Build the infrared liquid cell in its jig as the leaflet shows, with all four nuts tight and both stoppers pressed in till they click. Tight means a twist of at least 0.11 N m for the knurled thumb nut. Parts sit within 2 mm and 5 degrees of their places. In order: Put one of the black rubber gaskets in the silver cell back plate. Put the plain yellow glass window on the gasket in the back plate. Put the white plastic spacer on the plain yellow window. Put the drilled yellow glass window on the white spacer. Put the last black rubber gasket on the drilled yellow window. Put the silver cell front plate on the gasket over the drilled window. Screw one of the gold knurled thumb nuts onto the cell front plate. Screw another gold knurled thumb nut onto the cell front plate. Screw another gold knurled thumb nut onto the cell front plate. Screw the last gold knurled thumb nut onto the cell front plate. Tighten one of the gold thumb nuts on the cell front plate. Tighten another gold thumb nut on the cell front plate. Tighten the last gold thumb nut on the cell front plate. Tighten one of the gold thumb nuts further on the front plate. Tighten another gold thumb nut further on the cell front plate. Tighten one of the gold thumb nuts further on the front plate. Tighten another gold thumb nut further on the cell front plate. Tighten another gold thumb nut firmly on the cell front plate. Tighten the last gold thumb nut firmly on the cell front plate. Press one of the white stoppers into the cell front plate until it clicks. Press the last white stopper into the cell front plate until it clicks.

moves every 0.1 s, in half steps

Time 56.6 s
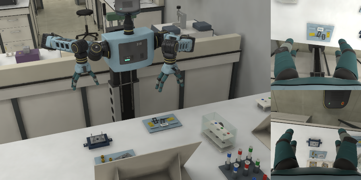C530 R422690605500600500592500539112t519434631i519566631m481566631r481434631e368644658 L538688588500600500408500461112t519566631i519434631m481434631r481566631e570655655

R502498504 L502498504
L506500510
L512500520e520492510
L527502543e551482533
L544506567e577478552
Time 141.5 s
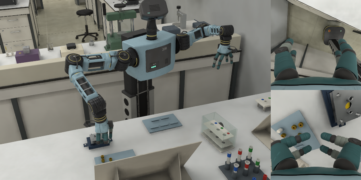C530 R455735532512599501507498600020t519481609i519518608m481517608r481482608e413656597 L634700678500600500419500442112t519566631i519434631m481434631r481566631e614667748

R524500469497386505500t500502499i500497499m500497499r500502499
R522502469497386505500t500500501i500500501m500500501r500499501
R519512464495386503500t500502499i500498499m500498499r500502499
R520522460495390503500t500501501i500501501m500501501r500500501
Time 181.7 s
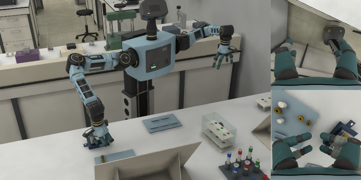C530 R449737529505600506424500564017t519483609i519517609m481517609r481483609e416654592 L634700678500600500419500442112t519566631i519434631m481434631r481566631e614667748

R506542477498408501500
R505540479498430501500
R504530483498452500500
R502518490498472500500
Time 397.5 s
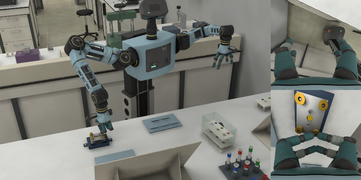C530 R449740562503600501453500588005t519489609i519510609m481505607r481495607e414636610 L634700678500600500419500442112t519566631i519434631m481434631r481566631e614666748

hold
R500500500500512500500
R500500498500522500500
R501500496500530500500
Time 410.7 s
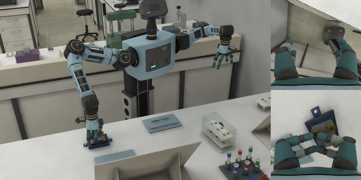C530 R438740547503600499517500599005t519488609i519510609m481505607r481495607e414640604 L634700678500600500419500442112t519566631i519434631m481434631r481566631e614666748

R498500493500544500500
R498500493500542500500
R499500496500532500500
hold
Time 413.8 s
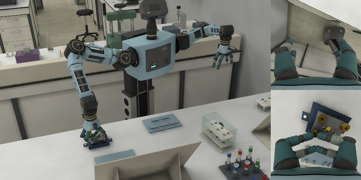C530 R436740544502600497581500558006t519488609i519510609m481505607r481495607e415639603 L634700678500600500419500442112t519566631i519434631m481434631r481566631e614666748

Rt500503498i500495497m500497498r500503498
Rt500499500i500501500m500501500r500499500
R500502500500498500500t500496500i500504500m500503500r500497500
Rt500495500i500505500m500504500r500496500
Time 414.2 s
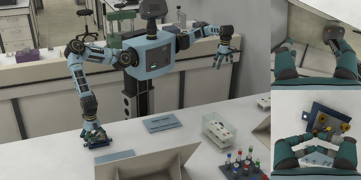C530 R436740544502600497581500559009t519486609i519511609m481507607r481493607e415639603 L634700678500600500419500442112t519566631i519434631m481434631r481566631e614666748

R500500500t500498500
Rm500505500r500495500
Rm500505501r500495501
hold
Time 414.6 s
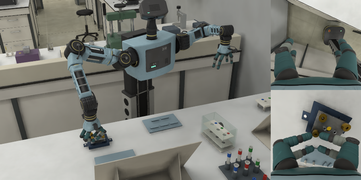C530 R436740544502600497581500559014t519485609i519515609m481512608r481488608e415639603 L634700678500600500419500442112t519566631i519434631m481434631r481566631e614666748

R500500502m500503501r500497501
R500498502m500502501r500498501
R500490502
R500478498t500499501i500501500m500502501r500498501
R510466486498496500500
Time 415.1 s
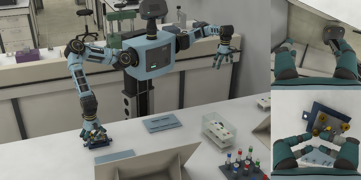C530 R436739544502600497581500559014t519485609i519515610m481515609r481485609e415639603 L634700678500600500419500442112t519566631i519434631m481434631r481566631e614666748

R523460467498490500500t500496500i500503499m500504500r500496500
R542466438497480497500r500497500
R561480414497468495500t500496500i500504500m500504500r500496500
R573492397495456495500t500498500
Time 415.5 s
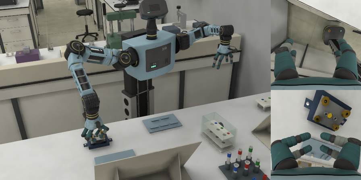C530 R442734536503600496575500566020t519481609i519518609m481518609r481482609e416642600 L634700678500600500419500442112t519566631i519434631m481434631r481566631e614666748

R579500390494446492500t500498500i500503500m500502500r500497500
R582504387492440492500
R579506390492440492500m500501500r500499500
R572516401494446492500
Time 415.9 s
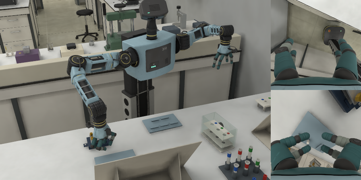C530 R455734518509600496551499586025t519479609i519521609m481520609r481479609e419658587 L634700678500600500419500442112t519566631i519434631m481434631r481566631e614666748

R563528415493456494500
R550538432495470495500
R537542450497480497500
R525536467496488499500
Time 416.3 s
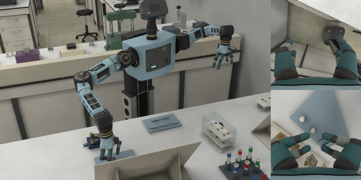C530 R464739506513599497533499594025t519479609i519521609m481521609r481479609e427675578 L634700678500600500419500442112t519566631i519434631m481434631r481566631e614666748

R516526479
hold
R503506497
hold
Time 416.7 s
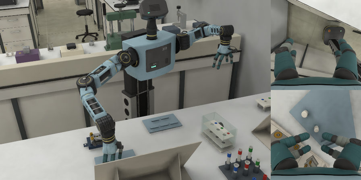C530 R466743503513599496530500595025t519479609i519521609m481521609r481479609e430679576 L634700678500600500419500442112t519566631i519434631m481434631r481566631e614666749

hold
hold
R499508504t500501500i500499500m500499500r500501500
R501516504t500502498i500497498m500496498r500504498
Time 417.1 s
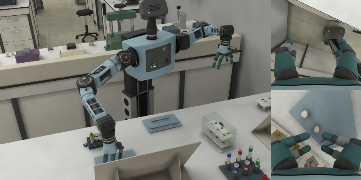C530 R466743503513599495530500595025t519480609i519520609m481520609r481480609e430679576 L634700678500600500419500442112t519566631i519434631m481434631r481566631e614666748

R500524506t500501500i500499500m500499500r500501500
R501528504t500502499i500497499m500497499r500503499
R499526504t500500501i500500501m500501501r500500501
R500520502
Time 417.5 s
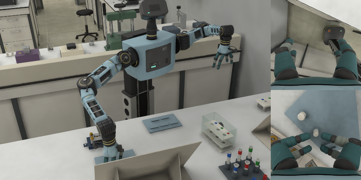C530 R466748503513599496530500595021t519481609i519519608m481518609r481482608e430680576 L634700678500600500419500442112t519566631i519434631m481434631r481566631e614666748

R500512502r500499501
hold
hold
hold
Rt500505500i500495500m500495500r500505500
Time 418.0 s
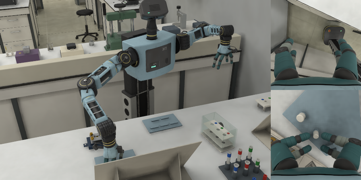C530 R466749503513599495530500595022t519481609i519519609m481519609r481481609e430681576 L634700678500600500419500442112t519566631i519434631m481434631r481566631e614666748

hold
Rt500505500i500495500m500495500r500505500
Rt500505500i500495500m500495500r500505500
Rt500505500i500495500m500495500r500505500
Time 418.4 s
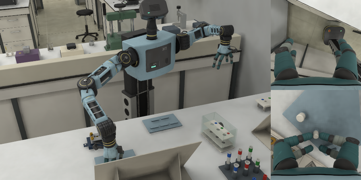C530 R466749503513599495530500595011t519486609i519514609m481514609r481486609e430681576 L634700678500600500419500442112t519566631i519434631m481434631r481566631e614666748

Rt500501500i500499500m500499500r500501500
Rt500501499i500497498m500497498r500503498
Rt500503497i500494495m500495496r500505496
Rt500505496i500492494m500494495r500506495
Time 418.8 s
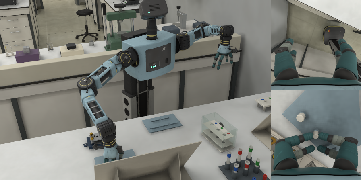C530 R466749503513599495530500595008t519488609i519512609m481510608r481490608e430681576 L634700678500600500419500442112t519566631i519434631m481434631r481566631e614666748

Ri500493495
Rt500505497i500492496m500496498r500504498
hold
hold
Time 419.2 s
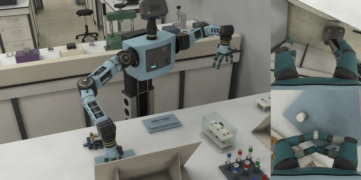C530 R466749503513599495530500595007t519488608i519511608m481506605r481494605e430681576 L634700678500600500419500442112t519566631i519434631m481434631r481566631e614666748

hold
R500488502
R499474504
R498448510500498500500
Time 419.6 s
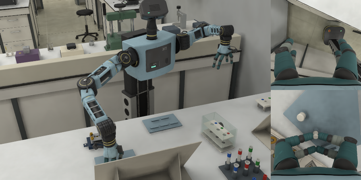C530 R466748503513599495530500595007t519488608i519511609m481506606r481494606e430680576 L634700678500600500419500442112t519566631i519434631m481434631r481566631e614666748

R492430523500494500500
R480428555500486500500
R467440591500478500500
R459458624502466499500e435360577
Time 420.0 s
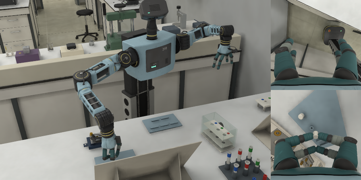C530 R463738509513599495525501597007t519488608i519511609m481506606r481494606e423670580 L634700678500600500419500442112t519566631i519434631m481434631r481566631e614666748

R453474645502456499500e450354584
R449486654504448499500
R448494656504444499500
R451498646504448499500
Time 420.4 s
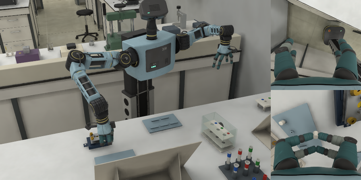C530 R456734532513599499499502600007t519488608i519511609m481506606r481494606e416648594 L634700678500600500419500442112t519566631i519434631m481434631r481566631e614667748

R454500633502454499500
R461504612502464499500
R467506591502474499500
R478506564502482499500
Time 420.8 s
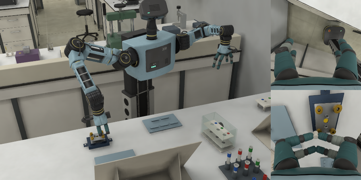C530 R449735551513599502477501597007t519488608i519511609m481506606r481494606e415637606 L634700678500600500419500442112t519566631i519434631m481434631r481566631e614667748

R485506544
hold
hold
hold
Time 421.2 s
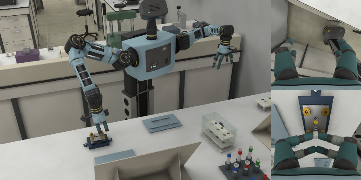C530 R448736556514599503473501596007t519488608i519511609m481506606r481494606e415635610 L634700678500600500419500442112t519566631i519434631m481434631r481566631e614667748

R498500501502500500500
hold
hold
hold
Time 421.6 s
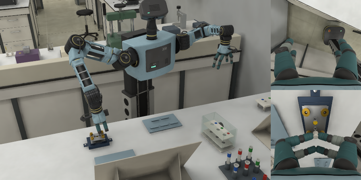C530 R447736556513599504473500596007t519488608i519511609m481506606r481494606e415635609 L634700678500600500419500442112t519566631i519434631m481434631r481566631e614667748

R500504500
R500508500
R500512500
R500512500
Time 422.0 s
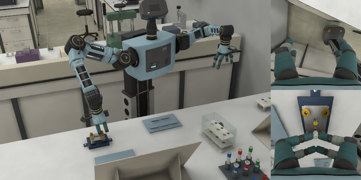C530 R447737556513599504473500596007t519488608i519511609m481506606r481494606e415635609 L634700678500600500419500442112t519566631i519434631m481434631r481566631e614667748

R500512500
R500512502
R500512502
R500512502t500505498i500492494
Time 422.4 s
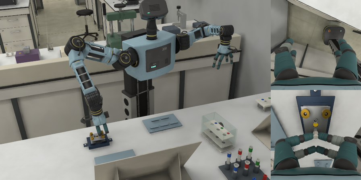C530 R447739556513599504473500596007t519488608i519511609m481506606r481494606e415636608 L634700678500600500419500442112t519566631i519434631m481434631r481566631e614667748

R500512502
R500514500
R500514502
R500514502
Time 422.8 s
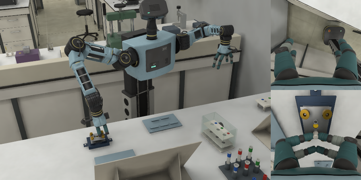C530 R447740556513599504473500596006t519489608i519511608m481506606r481494606e415637606 L634700678500600500419500442112t519566631i519434631m481434631r481566631e614667748

hold
R500498500
hold
hold
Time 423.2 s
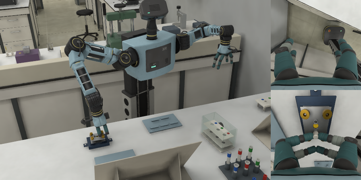C530 R447740556513599504473500596006t519489608i519511608m481506606r481494606e415637606 L634700678500600500419500442112t519566631i519434631m481434631r481566631e614667748

R500500502
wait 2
Rt500502499i500496498m500499500r500501500
Rt500500499i500501500m500499500r500499500
Rt500498500i500502500m500502500r500498500
Rt500496500i500504500m500504500r500496500
Rt500494500i500506500m500508500r500492500
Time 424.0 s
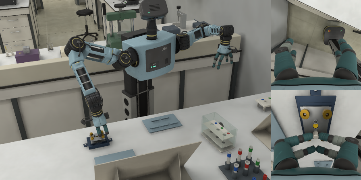C530 R447740556513599504473500596011t519486608i519513608m481508606r481492606e415637607 L634700678500600500419500442112t519566631i519434631m481434631r481566631e614667748

Rt500494501i500506501m500508502r500492502
Rt500497500i500503500m500507502r500493502
Ri500501500m500505502
Rt500501500r500497501
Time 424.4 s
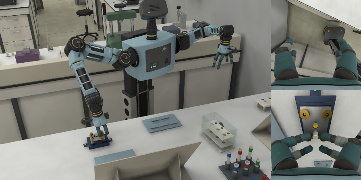C530 R447740556513599504473500596020t519481609i519518609m481516608r481484608e415637607 L634700678500600500419500442112t519566631i519434631m481434631r481566631e614667748

Rm500502501r500498501
hold
Ri500500501
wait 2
R500490502
R498478500t500499500
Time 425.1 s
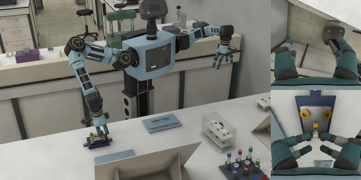C530 R447740556513599504473500596020t519482609i519518609m481518609r481482609e415637607 L634700678500600500419500442112t519566631i519434631m481434631r481566631e614667748

R500456492500494500500
R502444478500488500500t500498500i500502499m500502500r500498500
R506452450500470500500
R508470419500448500500
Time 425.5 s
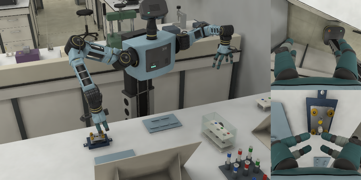C530 R448732551513599505464500593023t519480609i519519609m481519609r481481609e415636608 L634700678500600500419500442112t519566631i519434631m481434631r481566631e614667748

R509490399500424500500t500499500i500501500m500501500
R507504390500408500500
R507510392498400500500
R504512394498396500500t500499500i500501500m500501500r500499500
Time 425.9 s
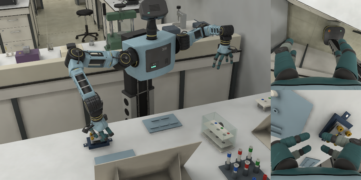C530 R449732534509599511424500565024t519480609i519520609m481520609r481480609e416648595 L634700678500600500419500442112t519566631i519434631m481434631r481566631e614667748

R502512395498394500500
R500516395498394500500
R499526399498404500500
R501536405498418501500
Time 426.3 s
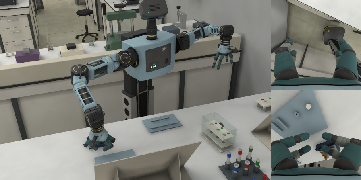C530 R449735518503599514401501515026t519479609i519521609m481521609r481479609e421666583 L634700678500600500419500442112t519566631i519434631m481434631r481566631e614667748

R501542422498440501500
R503544441498460501500
R503536462498476501500
R504528476497486503500
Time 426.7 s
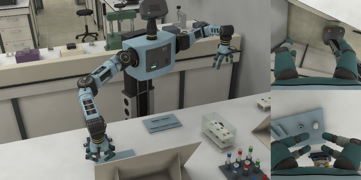C530 R449741508500599515400501493026t519479609i519521609m481521609r481479609e431679575 L634700678500600500419500442112t519566631i519434631m481434631r481566631e614667748

R501516488497492503500
hold
hold
hold
hold
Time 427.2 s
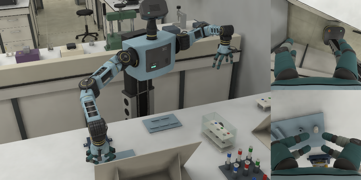C530 R449743507499599514400500490026t519479609i519521609m481521609r481479609e433680573 L634700678500600500419500442112t519566631i519434631m481434631r481566631e614667748

R499506504
R499514506t500502499i500497499m500497499r500503499
R499524506t500501500i500500501m500499500r500500501
R499528506t500502499i500497499m500497499r500503499
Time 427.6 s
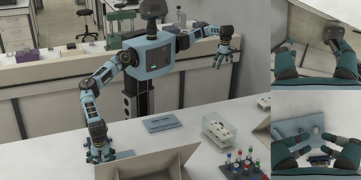C530 R449746507499599514400500490024t519480609i519520609m481519609r481480609e433681574 L634700678500600500419500442112t519566631i519434631m481434631r481566631e614667748

R501526504t500500501i500500501m500500501r500500501
R500520502t500502499i500497498m500497499r500503498
Rt500500501i500500501m500500501r500500501
hold
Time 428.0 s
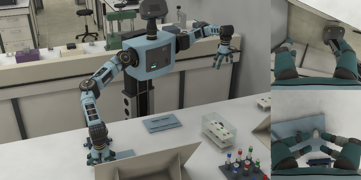C530 R449749507499599514400500490021t519481609i519518608m481518609r481482608e434682574 L634700678500600500419500442112t519566631i519434631m481434631r481566631e614667748

Ri500501501r500499501
Rt500505500i500495500m500495500r500505500
hold
Rt500505500i500495500m500495500r500505500
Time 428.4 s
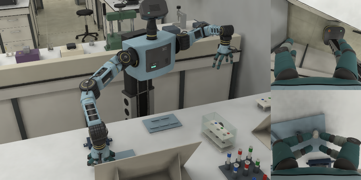C530 R449749507499599514400500490014t519485609i519515609m481515609r481485609e434682574 L634700678500600500419500442112t519566631i519434631m481434631r481566631e614667748

Rt500505500i500495500m500495500r500505500
Rt500505500i500495500m500495500r500505500
Rt500501499i500499499m500499499r500501499
Rt500502498i500496497m500497498r500503498
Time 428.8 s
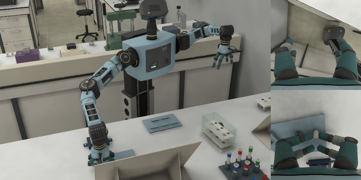C530 R449749507499599514400500490009t519488609i519513609m481511609r481489609e434682574 L634700678500600500419500442112t519566631i519434631m481434631r481566631e614667748

Rt500503496i500494495m500495496r500505496
Rt500504496i500492494m500494495r500506495
Rt500505497i500492495m500494496r500506496
Ri500493496m500497498r500503498
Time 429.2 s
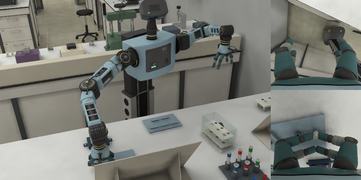C530 R449749507499599514400500490007t519488608i519511608m481506605r481494605e434682574 L634700678500600500419500442112t519566631i519434631m481434631r481566631e614667748

hold
hold
R500488502
R499472504
